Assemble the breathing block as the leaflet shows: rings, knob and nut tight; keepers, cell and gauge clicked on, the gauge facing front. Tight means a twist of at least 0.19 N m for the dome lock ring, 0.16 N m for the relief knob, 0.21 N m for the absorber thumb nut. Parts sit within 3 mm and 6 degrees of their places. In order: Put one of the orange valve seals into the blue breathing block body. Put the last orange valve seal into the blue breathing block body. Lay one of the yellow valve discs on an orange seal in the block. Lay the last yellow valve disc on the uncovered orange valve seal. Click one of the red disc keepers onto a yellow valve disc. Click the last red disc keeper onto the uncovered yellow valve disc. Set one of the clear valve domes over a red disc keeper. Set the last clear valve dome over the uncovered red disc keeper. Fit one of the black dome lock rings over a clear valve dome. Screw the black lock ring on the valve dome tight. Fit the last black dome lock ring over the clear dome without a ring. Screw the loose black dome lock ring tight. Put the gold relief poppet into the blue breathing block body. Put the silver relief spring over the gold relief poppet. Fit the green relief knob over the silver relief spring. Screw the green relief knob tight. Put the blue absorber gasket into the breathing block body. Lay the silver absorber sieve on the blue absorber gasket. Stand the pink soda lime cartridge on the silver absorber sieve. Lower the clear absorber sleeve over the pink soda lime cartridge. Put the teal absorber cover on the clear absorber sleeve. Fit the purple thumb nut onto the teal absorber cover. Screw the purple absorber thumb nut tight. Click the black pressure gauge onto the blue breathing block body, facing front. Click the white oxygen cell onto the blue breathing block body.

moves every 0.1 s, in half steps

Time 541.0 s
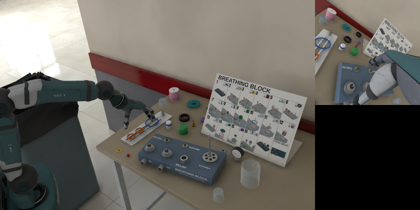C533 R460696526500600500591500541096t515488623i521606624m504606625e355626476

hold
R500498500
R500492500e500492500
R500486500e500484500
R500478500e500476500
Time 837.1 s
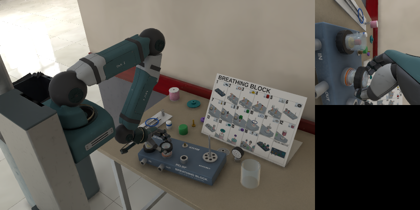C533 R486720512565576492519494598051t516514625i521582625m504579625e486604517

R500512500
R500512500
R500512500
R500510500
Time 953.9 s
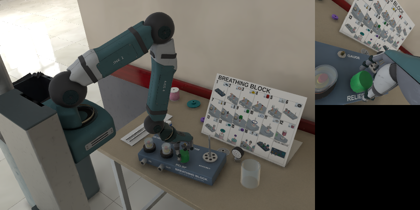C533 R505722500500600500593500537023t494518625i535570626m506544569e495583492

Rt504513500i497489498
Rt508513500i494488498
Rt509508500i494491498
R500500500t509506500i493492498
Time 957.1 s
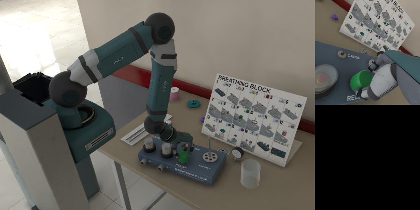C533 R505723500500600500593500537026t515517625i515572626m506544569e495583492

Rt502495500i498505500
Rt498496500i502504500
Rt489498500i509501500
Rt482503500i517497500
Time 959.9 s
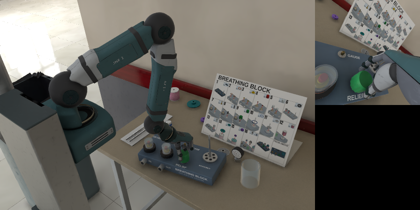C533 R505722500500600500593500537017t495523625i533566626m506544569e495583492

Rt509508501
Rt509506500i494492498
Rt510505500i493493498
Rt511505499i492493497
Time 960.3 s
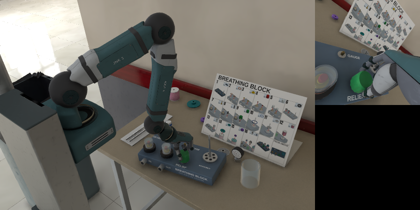C533 R505723500500600500593500537018t499522625i530567626m506544569e495583492

Rt512506499i491494497
Rt514506499i491493498
Rt514508499i491493498
Rt513509498i492491498
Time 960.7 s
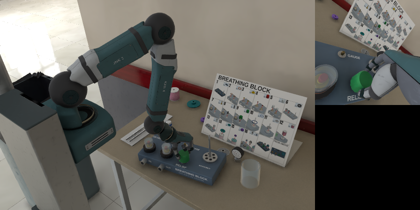C533 R505723500500600500593500537025t509518625i519571626m506544569e495583492

Rt511510498
Rt506499500i497501500
Rt503496500i498504500
Rt502495500i499505500
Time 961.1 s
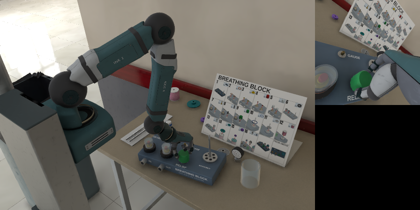C533 R505722500500600500593500537029t516515625i514574626m506544569e495583492

Rt496496500i503504500
Rt488499500i511501500
Rt481504500i518496500
Rt480508500i518492500
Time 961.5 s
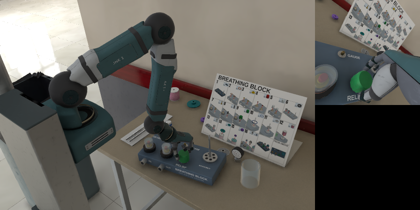C533 R505722500500600500593500537030t502514625i528575626m506544569e495583492

Rt489509500i511491500
Rt499512500i502490499
Rt506513500i495488498
Rt507512500i493489498
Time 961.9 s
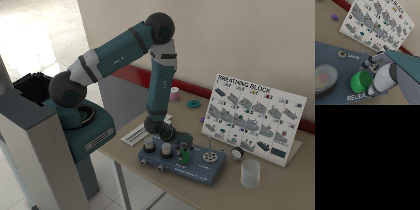C533 R505722500500600500593500537016t496524625i534566625m506544569e495583492

Rt509507500i494492498
Rt510506500i494492498
Rt511505500i492493498
Rt512506499i491494497
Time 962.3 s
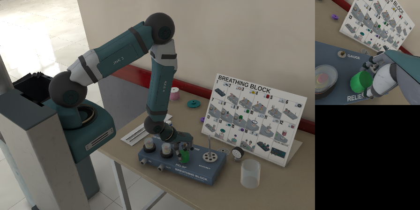C533 R505723500500600500593500537019t500521625i529568626m506544569e495583492

Rt513506499i490494497
R500500498t514507499i491493498
Rt513508498i491492498
Rt512510498
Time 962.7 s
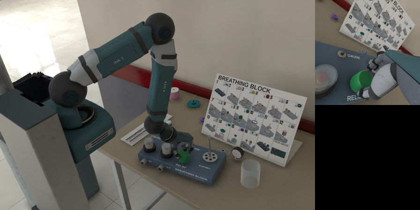C533 R505723500500600500593500537025t512518625i517572625m506544569e495583492

hold
Rt504497500i498503500
Rt502495500i499506500
Rt499495500i500505500
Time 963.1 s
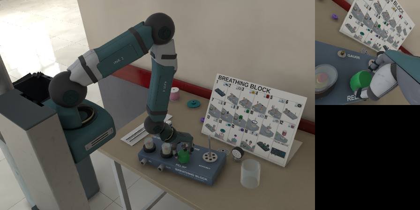C533 R505723500500600500593500537029t516515625i514574625m506544569e495583492

Rt491498500i507503500
Rt483502500i515497500
Rt480507500i520493500
Rt485509500i514492500
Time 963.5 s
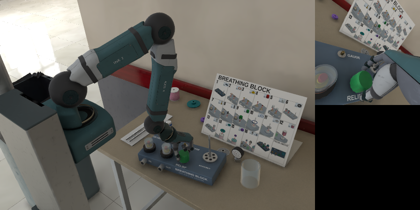C533 R505723500500600500593500537027t498516625i532572626m506544569e495583492

Rt495510500i505491500
Rt504512500i497489499
Rt508512500i494488498
Rt509508500
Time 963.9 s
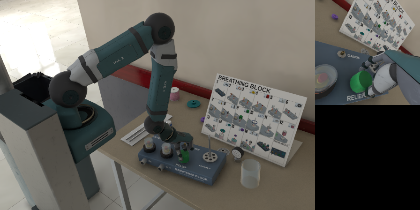C533 R505723500500600500593500537016t497524625i533566626m506544569e495583492

Rt509506500i494492498
Rt510506500i493493498
Rt511505500i491494498
Rt513506499i490494497
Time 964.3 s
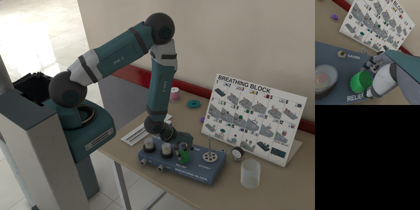C533 R505723500500600500593500537020t500521625i528568626m506544569e495583492

Rt514507499i490494498
Rt515508499i491493498
Rt515509499i492492498
Rt514510499
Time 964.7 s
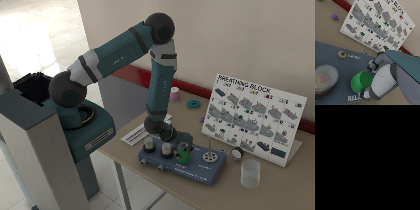C533 R505723500500600500593500537025t509517624i517571626m506544569e495583492

Rt509498500i496502500
Rt507495500i497505500
R501500496i498506500
Rt496497500i504504500
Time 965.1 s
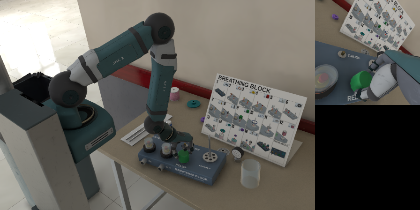C533 R505723500500600500593500537032t516513625i514576626m506544569e495583492

Rt487501500i513500500
Rt480505500i519495500
Rt482508500i518492500
Rt491509500i509491500
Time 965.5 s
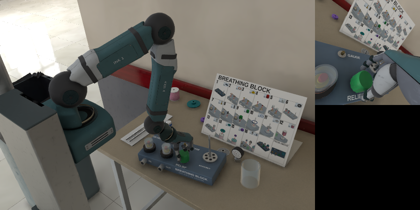C533 R505723500500600500593500537026t495517625i534571626m506544569e495583492

Rt501512500i500489499
Rt507513500i494488498
Rt509509501i494490498
Rt509506500i494492498
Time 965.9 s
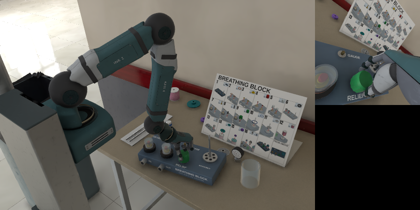C533 R505723500500600500593500537015t497524625i533565626m506544569e495584492

Rt509505500i493493498
Rt511505500i492494498
Rt513505499i491494497
Rt516505500i490494498
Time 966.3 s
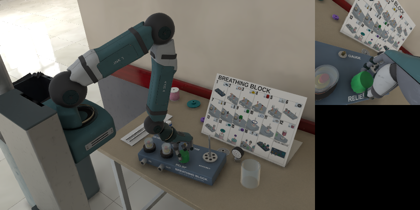C533 R505723501500600500593500537019t498522624i527568625m506544569e495584492

Rt518506500i490494498
Rt518507499i490493498
Rt517509499
Rt514498501i494502500
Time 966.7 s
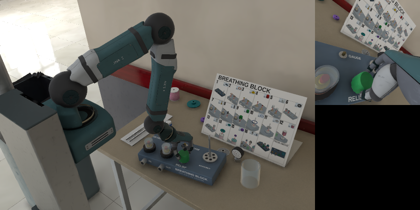C533 R505723501500600500593500538025t504518624i516571625m506544569e495584493

Rt513496501i497504500
Rt511495501i498506500
Rt501496500i501504500
Rt490499500i509501500
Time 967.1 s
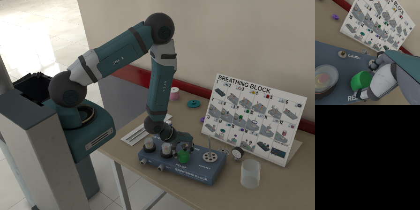C533 R505723500500600500593500537032t516513625i514576626m506544569e495583492

Rt482503500i517497500
Rt480508500i519493500
Rt487509500i513492500
Rt497511500i503490499
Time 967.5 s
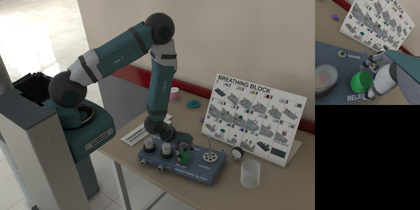C533 R505723500500600500593500537023t494519625i535569626m506544569e495583492

Rt505513500i496488498
Rt508512500i494488498
Rt509507500i494491498
Rt509506500i493492498
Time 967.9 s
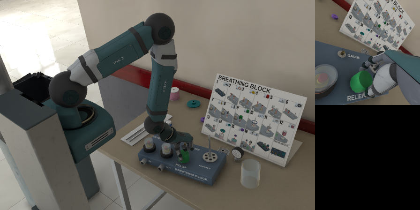C533 R505723500500600500593500537016t497524624i533566626m506544569e495584492

Rt511505500i492493498
Rt513505500i492494498
Rt515505500i490494498
Rt517506500i490494498
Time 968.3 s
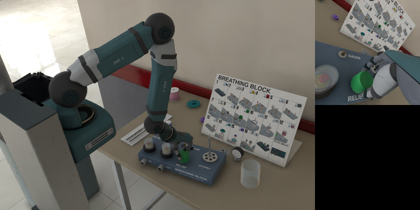C533 R505723500500600500593500537020t500521624i525569626m506544569e495584492

Rt517507499i490493497
Rt517508499i492492498
Rt517509499
Rt514507500i497493499
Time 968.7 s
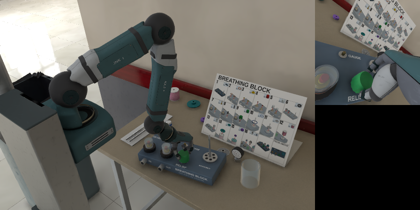C533 R505723500500600500593500538024t505518624i515571626m506544569e495584492

Rt512500501i499500500
Rt511494501i499506500
hold
Rt503496500
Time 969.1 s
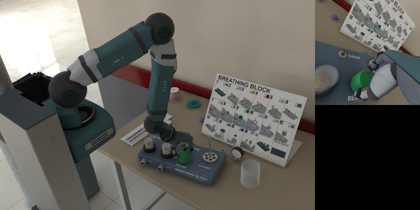C533 R505723500500600500593500537031t516514625i514576626m506544569e495583492

Rt499498500
Rt498499500i501500500
Rt500501500i501500500
Ri500501500m500500502
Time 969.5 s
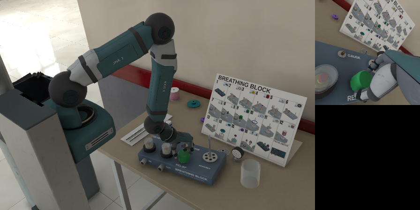C533 R505723500500600500593500537033t515512625i515577626m506544569e495583492

Rt500502500i500502500m500500504
Ri500502500m500500505
Rt499499500i500504500m500500503
hold
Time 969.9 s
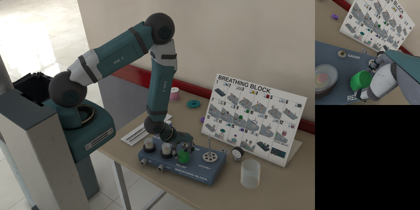C533 R505723500500600500593500537034t515513625i515580626m506544574e495583492

R500502500
hold
hold
R500502500
hold
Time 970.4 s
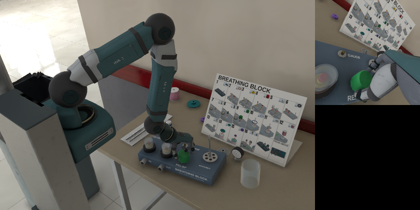C533 R505723500500600500593500537035t515512625i515581626m506544574e495584492

hold
hold
R500502500
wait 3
R500502500
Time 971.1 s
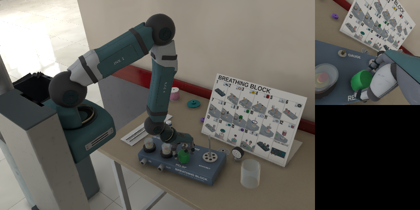C533 R505724500500600500593500537035t515512625i515581626m506544574e495584492

hold
R500502500
hold
hold
R500498500
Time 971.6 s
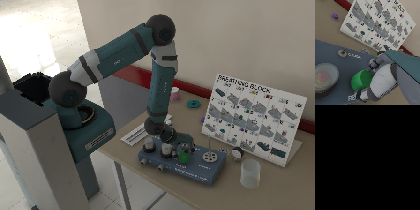C533 R505724500500600500593500537035t515512625i515581626m506544574e495585492

R500496500
R500496500
R500496500
R500496500
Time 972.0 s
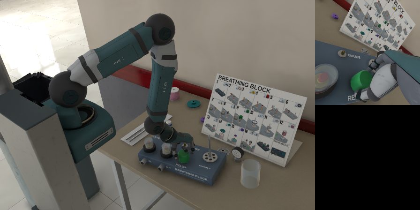C533 R505723500500600500593500537035t515512625i515581626m506544574e495584492

hold
R500498500
hold
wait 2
Rt500505500i500495500
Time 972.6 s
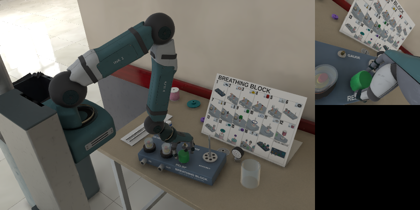C533 R505723500500600500593500537035t515512625i515581626m506544574e495583492

hold
Rt500505500
Rt500504500i500494500
Rt500499500i500493500
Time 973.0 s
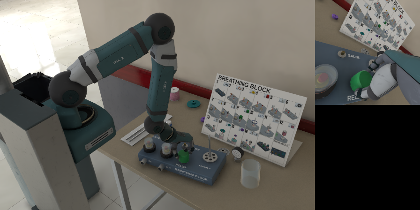C533 R505723500500600500593500537028t515516625i515575626m506544574e495583492

Ri500493500
hold
Rt500506499i501494499
Rt501511499i502490498m500500497
Rt501514498i502487497
Rm500500497
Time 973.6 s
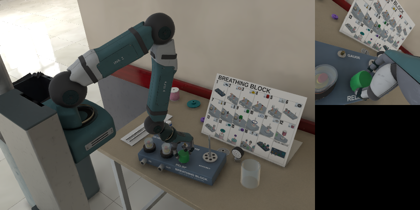C533 R505723500500600500593500537026t515517624i515571626m507544571e495583492

Rt500514498i501486497m500500497
Rm500500497
Rt501514498m500500497
hold
Rm500500497
hold
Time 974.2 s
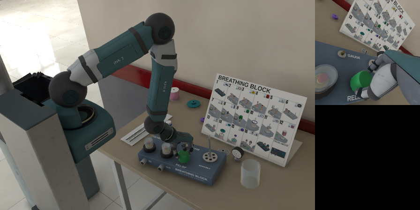C533 R505723500500600500593500537026t515517624i515571626m507544567e495584492

hold
Rm500500497
hold
hold
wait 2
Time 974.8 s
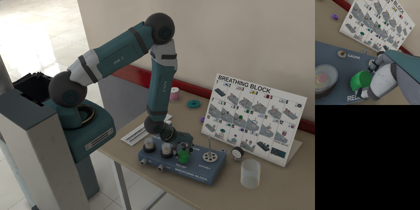C533 R505723500500600500593500537026t515517624i515571626m507544563e495584492

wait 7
Rm500501499
hold
hold
hold
hold
Rt501519496i503482495
Rt501520496i503480494
R500500498502504502500
R500500498504508503500
R500498498506510501500
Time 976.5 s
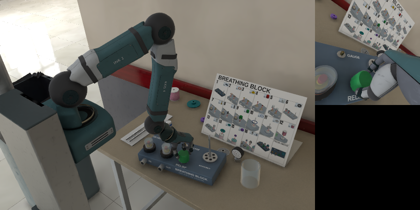C533 R505723500499600502594500534025t515517624i515570625m507545562e495583492

R500498498508512501500
R500500498508512503500
R501500496508512503500t504520496
R501498496508512501500
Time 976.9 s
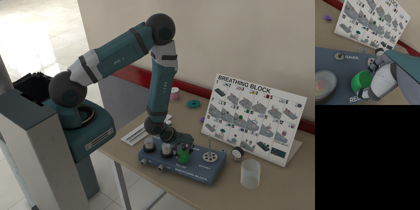C533 R505723500498600507596500526025t512517624i515570625m507545562e495584491

R499498496508512501500
R499500496508514501500t507520496i502481495
R499500494508512501500
R499498494506510501500t510520497
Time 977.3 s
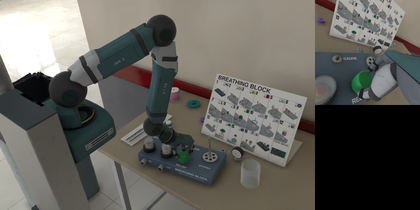C533 R505723500498599513598500518025t510518624i516571626m507545562e496585491

R501500496504508501500
R500500500500498500500
Rt512520497
hold
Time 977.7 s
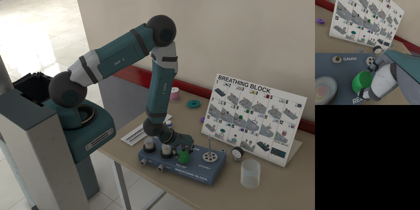C533 R505723500498599514598500518025t510518624i516571626m507545562e496585491

R500500498500502500500
Rt513520496i501481495
R500500500500500500500
Rt514520496
R500500500
hold
Rt512517497i502484496
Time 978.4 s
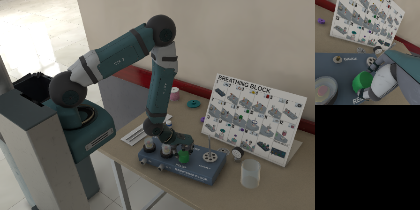C533 R505723501498599514598500519025t510518624i515571626m507545562e496585491

R500500498t506507500i501493499
R501500496502504500500t500499500i500501500
R501498496t500497500i500503500
R501494496t500499500i500500499
R501486496498498500500t500498500i500501500
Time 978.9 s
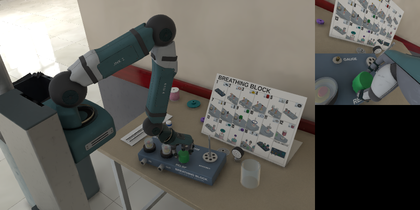C533 R505722501498599514599500517029t509515624i515574626m507545562e496584491

R500476498494492499500t500496500i500505500m500500501
R501468504490486498500t503491500i500514500m500499505
R500464512488480498500t504500500i500506500m500498507
R499468520486476496500t505495500i501508499m500499508
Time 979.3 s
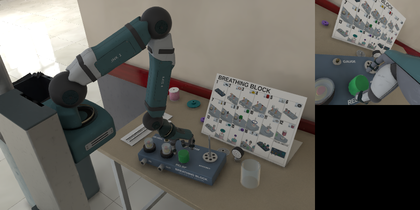C533 R505716501498600508596500527039t512510624i515584626m507544567e492577491

R498476526486474496500m500500506
R495482530488474496500t502495500i500505500m500500505
R493486533488474496500i500502500
R491488535491474495500t501497500i500502500
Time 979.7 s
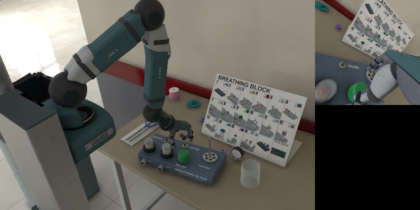C533 R504712506500600500590500543043t515507624i515588625m507543573e488571495

R488490537491474495500t500497500i500502500
R488494537491474495500t500497500i500503500
R488496537491474495500
R486498538493474493500t500497500i500502500
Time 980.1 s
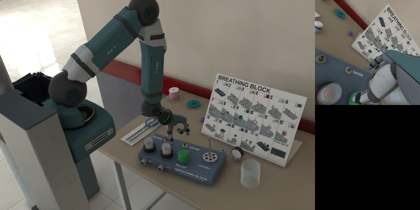C533 R502710513505600493580500560047t515504624i515590625m507543574e484570500

R484500540493474493500t500497500i500502500
R482502540493474493500t500497500i500503500
R482502540493474493500
R482502540495476493500t500497500i500503500
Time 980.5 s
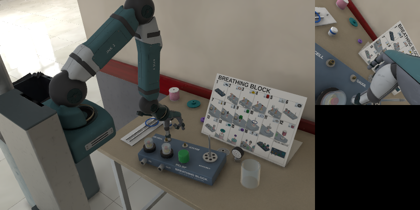C533 R499710521513598489565500576052t515501624i515593625m507543574e480570506

R482502540495476493500
R481502542495474491500t500497500i500502500
R483502542495474491500t500497500i500502500
R483502542495476491500i500502500
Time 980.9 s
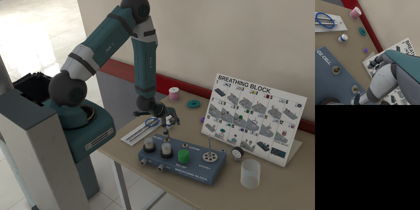C533 R496711529521597488552499585056t515498624i515595625m507543574e476571512

R481504542497476491500t500498500i500503500
R479504541497478491500t500498500
R479506541497478491500t500498500i500502500
R479508543498476490500t500498500
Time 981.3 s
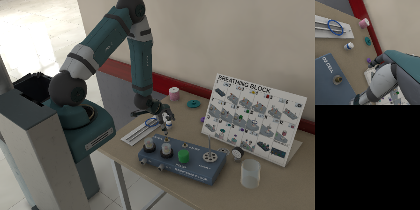C533 R492712538530595490535499594061t515495624i515599625m507543574e472573518

R477512547500476490500t500498500i500502500
R474516551499478492500
R474518551499478492500t500498500i500502500
R474518553499478492500
